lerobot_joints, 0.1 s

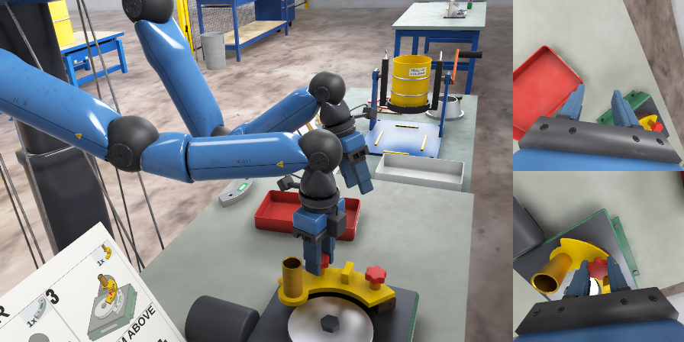R joints -34 53 41 0 -94 33, 603 139 121, 0 0 -100, -3 100 0, 32. L joints 18 17 110 0 -108 -134, 546 367 164, 31 10 -95, 86 -45 23, 50. Torso joints 736. Base. Camera 990 -402 657, -62 63 -46, 74 67 -7
{"right_j1.pos": -34.2, "right_j2.pos": 52.9, "right_j3.pos": 41.0, "right_j4.pos": -0.1, "right_j5.pos": -93.8, "right_j6.pos": 32.8, "right_grip.pos": 34, "left_j1.pos": 17.9, "left_j2.pos": 16.8, "left_j3.pos": 110.2, "left_j4.pos": -0.1, "left_j5.pos": -108.0, "left_j6.pos": -134.1, "left_grip.pos": 53, "t1.pos": 736.2, "forward.pos": 0.0, "left.pos": 0.0, "turn_left.pos": 0.0}

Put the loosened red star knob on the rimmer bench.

{"right_j1.pos": -34.3, "right_j2.pos": 52.8, "right_j3.pos": 41.3, "right_j4.pos": -0.1, "right_j5.pos": -93.9, "right_j6.pos": 4.3, "right_grip.pos": 23, "left_j1.pos": 18.0, "left_j2.pos": 16.7, "left_j3.pos": 110.3, "left_j4.pos": -0.1, "left_j5.pos": -108.0, "left_j6.pos": -134.1, "left_grip.pos": 53, "t1.pos": 736.3, "forward.pos": 0.0, "left.pos": -0.1, "turn_left.pos": 0.0}
